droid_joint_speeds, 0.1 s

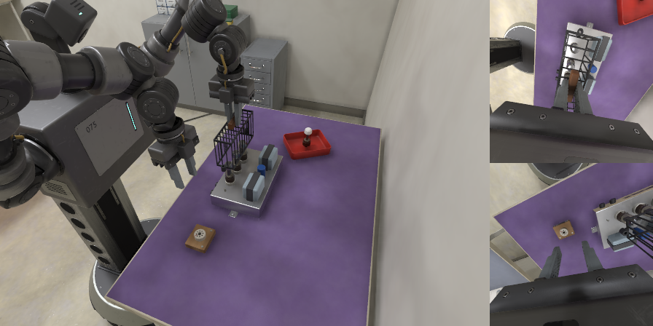R joints 144 11 -111 122 -56 34 -148, 403 -82 204, 12 -2 -99, 18 98 0, 40. L joints 142 17 -113 108 -68 45 88, 450 129 246, 1 0 -100, 100 -3 1, 13. Torso joints 579. Camera 722 -500 700, -27 69 -67, 94 34 -3

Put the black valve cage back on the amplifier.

[0.01, 0.01, 0.01, 0.03, 0.00, 0.00, 0.02, 0.64, -0.27, 0.04, 0.05, 0.26, 0.10, -0.36, 0.27, 1.00, 0.000]
